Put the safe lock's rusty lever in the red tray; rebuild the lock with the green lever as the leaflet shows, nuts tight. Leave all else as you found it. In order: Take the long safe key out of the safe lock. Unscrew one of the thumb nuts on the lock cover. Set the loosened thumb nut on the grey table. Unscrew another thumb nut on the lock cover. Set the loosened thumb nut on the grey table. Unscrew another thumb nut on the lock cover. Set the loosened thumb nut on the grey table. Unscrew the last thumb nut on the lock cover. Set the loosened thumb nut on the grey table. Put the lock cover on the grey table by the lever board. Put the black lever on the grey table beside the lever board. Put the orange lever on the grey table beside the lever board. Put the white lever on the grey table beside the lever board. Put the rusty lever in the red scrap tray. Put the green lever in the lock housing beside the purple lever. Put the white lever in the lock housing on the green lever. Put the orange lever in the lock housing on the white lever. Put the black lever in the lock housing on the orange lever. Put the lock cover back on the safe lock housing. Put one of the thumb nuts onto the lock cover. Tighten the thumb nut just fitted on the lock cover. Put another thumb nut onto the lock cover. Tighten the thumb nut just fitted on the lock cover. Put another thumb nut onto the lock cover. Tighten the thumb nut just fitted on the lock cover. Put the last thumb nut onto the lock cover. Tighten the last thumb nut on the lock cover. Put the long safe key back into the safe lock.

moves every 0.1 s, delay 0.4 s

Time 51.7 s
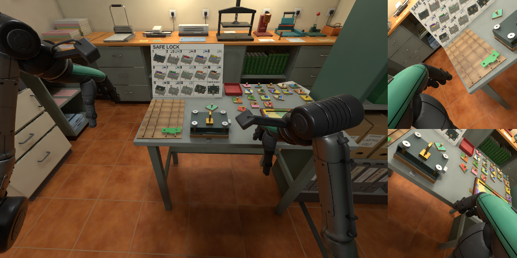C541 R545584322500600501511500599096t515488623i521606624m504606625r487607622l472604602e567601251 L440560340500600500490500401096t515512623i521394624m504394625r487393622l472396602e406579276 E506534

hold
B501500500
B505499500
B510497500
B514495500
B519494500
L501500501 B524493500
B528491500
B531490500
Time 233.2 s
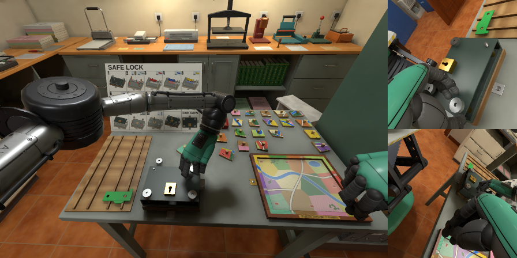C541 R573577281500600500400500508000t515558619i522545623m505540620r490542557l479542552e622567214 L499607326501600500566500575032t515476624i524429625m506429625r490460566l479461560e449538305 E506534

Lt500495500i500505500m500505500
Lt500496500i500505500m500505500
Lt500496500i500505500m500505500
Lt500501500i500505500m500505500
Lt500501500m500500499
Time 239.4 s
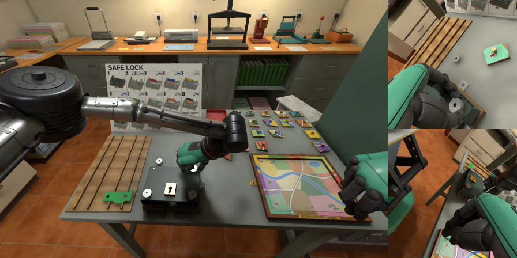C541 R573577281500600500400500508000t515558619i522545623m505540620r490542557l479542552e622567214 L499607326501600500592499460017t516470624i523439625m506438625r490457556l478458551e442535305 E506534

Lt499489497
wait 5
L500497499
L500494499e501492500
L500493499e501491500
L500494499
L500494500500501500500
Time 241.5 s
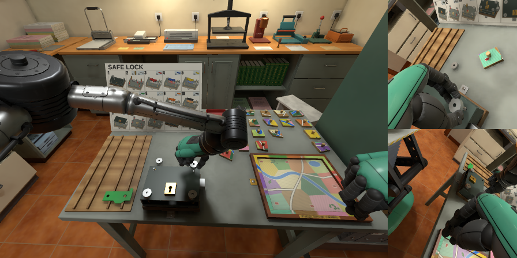C541 R573577281500600500400500508000t515558619i522545623m505540620r490542557l479542552e622567214 L499601327500600500583499445017t515470624i523439625m506437625r490457556l478458551e440529304 E506534

L503499508501518500500
L504501507500519500500
L504500508500519500500
L503500508500518499500
L503499507500518499500
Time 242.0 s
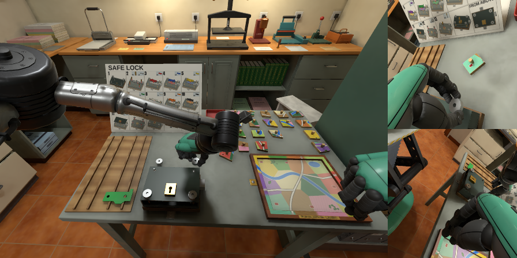C541 R573577281500600500400500508000t515558619i522545623m505540620r490542557l479542552e622567214 L500602331500600499562500422017t515470624i523439625m506437625r490457556l478458551e436526304 E506534

L503499507500518500500e489495497
L503500507501518500500e489495497
L503500507501519500500e488497497
L503500508500519499500e487500497
L503499509500518499500e487499496
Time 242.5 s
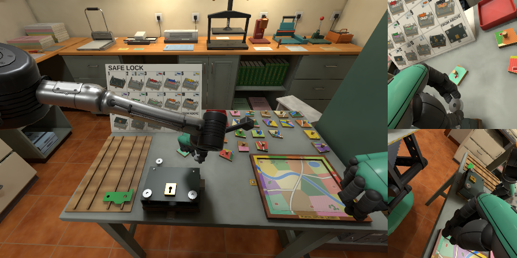C541 R573577281500600500400500508000t515558619i522545623m505540620r490542557l479542552e622567214 L502602335500600499532499405017t515470624i523439625m506437625r490457556l478458551e430525302 E506534

L502500508500518500500e488499496
L503499507500518500500e489498496
L503502506500518500500e490502497
L504500508500518499500e490501497
L503501507500518499500e491501497
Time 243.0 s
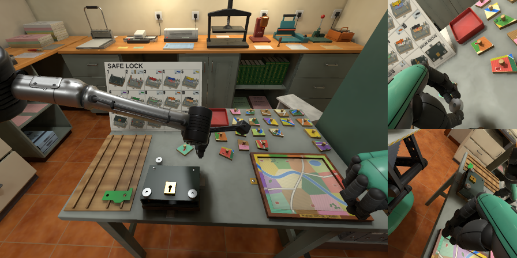C541 R573577281500600500400500508000t515558619i522545623m505540620r490542557l479542552e622567214 L504602339500600500499500400017t515470624i523439625m506437625r490457556l478458551e424523300 E506534

L501503505500516499500e493502498
L501502503500514500500
L500506501500513500500
L500505501501512499500
L499508499500512499500
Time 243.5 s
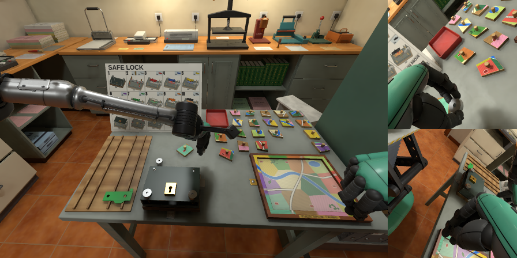C541 R573577281500600500400500508000t515558619i522545623m505540620r490542557l479542552e622567214 L506602343500600500466500406017t515470624i523439625m506437625r490457556l478458551e420524299 E506534

L500508500500512500500
L500508500500512500500
L500508500500512500500t499490497i500504499
L500507500500512500500
L500507500500512500500e501499500
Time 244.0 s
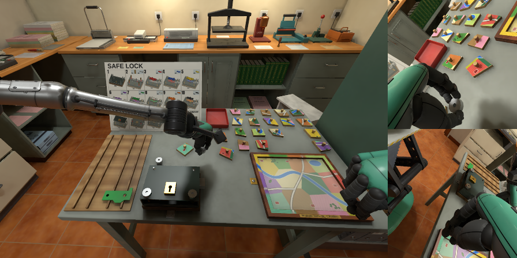C541 R573576280500600500400500508000t515558619i522545623m505540620r490542557l479542552e622567214 L506605343500600500445500416017t515470624i523439625m506437625r490457556l478458551e417525298 E506534

L500507500500512500500e502498500
L500507499500512500500e502499500
L500508499500512499500
L499508500500512499500
L499508500500512500500
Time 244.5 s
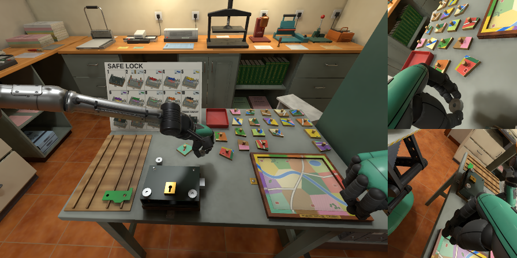C541 R573576281500600500400500508000t515558619i522545623m505540620r490542557l479542552e622567214 L506609344499600500428500431017t514470624i524439625m506437625r490457556l478458551e417526298 E506534

L500506500500513500500t502490498
L501506500500513500500
L500507500500512500500
L499507500500510500500
L499507500500508500500
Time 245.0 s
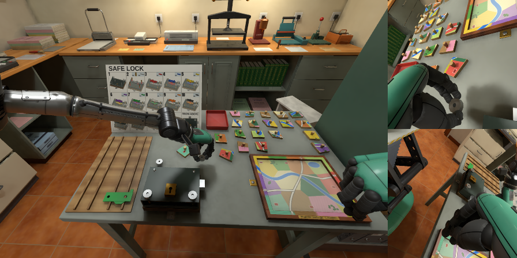C541 R573578281500600500400500508000t515558619i522545623m505540620r490542557l479542552e622567214 L506615344500600500414500448017t514470624i524439625m506437625r490457556l478458551e418529299 E506534

L500506500500505500500
L500506500
L500507500
L500508500
L500508500
